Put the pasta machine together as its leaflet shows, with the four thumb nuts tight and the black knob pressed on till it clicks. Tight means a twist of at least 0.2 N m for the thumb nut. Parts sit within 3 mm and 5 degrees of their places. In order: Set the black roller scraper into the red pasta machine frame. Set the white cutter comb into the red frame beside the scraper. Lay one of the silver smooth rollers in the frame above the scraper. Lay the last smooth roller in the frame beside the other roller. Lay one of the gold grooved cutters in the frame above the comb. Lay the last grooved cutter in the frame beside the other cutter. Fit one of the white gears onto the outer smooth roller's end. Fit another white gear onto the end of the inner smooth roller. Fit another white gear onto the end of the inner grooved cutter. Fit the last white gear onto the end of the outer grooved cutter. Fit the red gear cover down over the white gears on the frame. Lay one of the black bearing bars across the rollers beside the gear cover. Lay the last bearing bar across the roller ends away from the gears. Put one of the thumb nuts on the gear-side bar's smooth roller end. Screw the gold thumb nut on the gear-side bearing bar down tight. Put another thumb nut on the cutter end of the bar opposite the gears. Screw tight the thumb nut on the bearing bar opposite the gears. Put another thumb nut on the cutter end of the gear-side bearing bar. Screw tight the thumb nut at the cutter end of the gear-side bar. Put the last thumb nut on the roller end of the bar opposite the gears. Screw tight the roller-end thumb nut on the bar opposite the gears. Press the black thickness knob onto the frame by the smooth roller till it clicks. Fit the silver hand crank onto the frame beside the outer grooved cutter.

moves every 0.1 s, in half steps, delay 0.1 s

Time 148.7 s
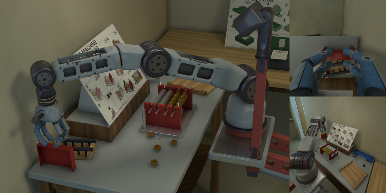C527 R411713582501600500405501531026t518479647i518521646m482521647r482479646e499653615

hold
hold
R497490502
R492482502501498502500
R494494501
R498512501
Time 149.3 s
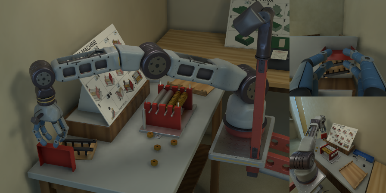C527 R410711582500600500405500531026t518479647i518521646m482521647r482479646e498654615

R500514500
R500506500
hold
hold
Rt500488500i500509500m500508500r500491500
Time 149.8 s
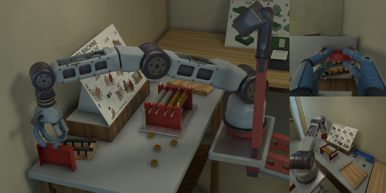C527 R410713582500600500405500530026t518479647i518521646m482521647r482479646e498654615

Rt500480502i500513502m500513502r500487502
Rt500480501i500513502m500513502r500487502
Rt500480499i500513501m500513501r500487501
Rt500479498i500513501m500513501r500487501
Rt500482497i500513500m500513500r500487500
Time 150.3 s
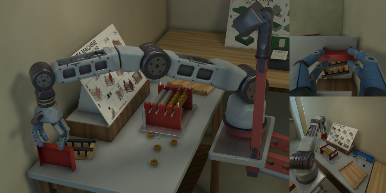C527 R410713582500600500405500530064t518455648i518535648m482536649r482464648e498654615

Rt500487498i500513499m500513499r500487499
Rt500491499i500513499m500513499r500487499
Rt500494500i500513498m500513498r500487498
Rt500494500i500513498m500513498r500487498
Rt500494499i500513497m500511498r500489498
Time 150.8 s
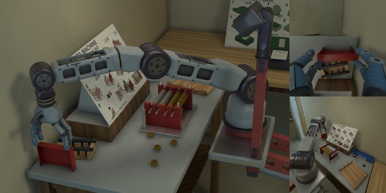C527 R410713582500600500405500530109t519432645i518557647m482558648r482442647e498654615

Rt500494499i500513497m500509499r500492499
Rt500493498i500511497m500507499r500493499
R500504500t500493498i500509498m500507499r500494499
R500508500t500494498i500507498m500507499r500494499
R500512500t500494498i500506499m500506499r500495499
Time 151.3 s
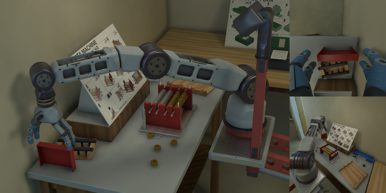C527 R410713582500600500405500530126t519421643i518575644m482572646r482429646e498654615

R500512500t500494497i500506498m500506498r500495499
R500512500t500493497i500506499m500507498r500495499
R500512500t500493496i500506498m500506498r500495499
R500512500t500493496i500506498m500506498r500495498
R500512500t500495497i500507497r500494498
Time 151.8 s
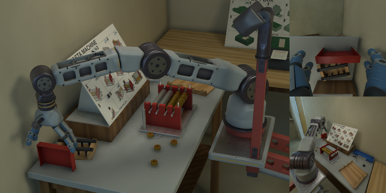C527 R410716582500600500405500530126t519411638i518584641m482581643r482421644e499654615

R500512500i500507496
R500512500
R500512500
R500512500
R500512500
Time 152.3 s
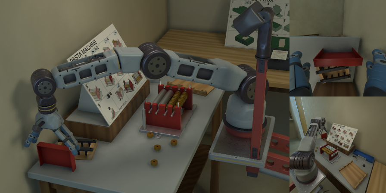C527 R410719582500600500405500530126t519406635i518592637m482585642r482415642e499654615

R500512500
hold
hold
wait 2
Rm500495502r500504502
Rr500505502
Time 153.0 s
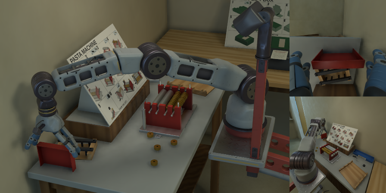C527 R410721582500600500405500530126t519406635i518593637m482584642r482416642e499654615

Rm500488505r500512505
Rm500484506r500516506
Rm500484506r500516506
Rm500498500r500516505
Rm500497500r500516505
